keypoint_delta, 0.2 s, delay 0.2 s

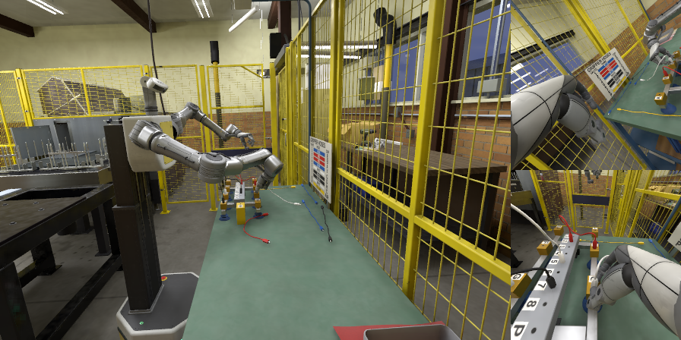R -10 428 1354, -49 86 11, 24 1 97, 3, tips 17 36 121, 19 64 122, 7 46 75, -11 44 67. L -47 258 1895, 38 88 -30, -70 48 53, 13, tips 16 -30 122, 18 -71 123, 7 -47 81, -10 -44 71. Base. Camera 1369, -1 22 98, 100 4 0

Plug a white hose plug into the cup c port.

R516461494497500488503500513t498491501i498511501m500500506r500499504 L500500500503498498496502502t501500500i500500500m500500500r500500500 B500500500
